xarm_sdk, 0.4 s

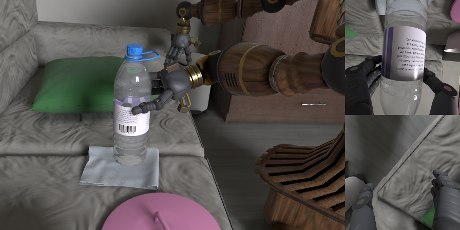R 672 18 99, 0 0 -100, 0 100 0, 126, tips 0 -75 145, 23 74 147, 0 74 147, -23 74 147. L 395 592 202, 50 79 -35, -85 53 -1, 78, tips 0 48 145, 23 -49 147, 0 -47 147, -23 -46 147. Camera -64 1067 514, 52 -72 -46, -78 -61 9
right.set_servo_cartesian([671.6, 17.6, 98.9, -179.9, -0.1, 180.0])
right.set_gripper_position(850)
right.move_thumb(0.0, -75.3, 145.1)
right.move_index(23.0, 73.6, 146.7)
right.move_middle(0.0, 73.6, 146.7)
right.move_ring(-23.0, 73.6, 146.7)
left.set_servo_cartesian([394.7, 592.4, 202.3, -179.2, 69.6, -121.5])
left.set_gripper_position(524)
left.move_thumb(0.0, 48.4, 144.8)
left.move_index(23.0, -48.7, 146.6)
left.move_middle(0.0, -47.1, 146.6)
left.move_ring(-23.0, -45.6, 146.7)

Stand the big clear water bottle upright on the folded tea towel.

right.set_servo_cartesian([671.2, 16.7, 99.8, -180.0, 0.0, 180.0])
left.set_servo_cartesian([398.0, 608.1, 194.1, -180.2, 69.9, -120.4])
left.set_gripper_position(426)
left.move_thumb(0.0, 18.1, 140.1)
left.move_index(23.0, -32.8, 145.7)
left.move_middle(0.0, -30.0, 145.7)
left.move_ring(-23.0, -29.5, 145.6)
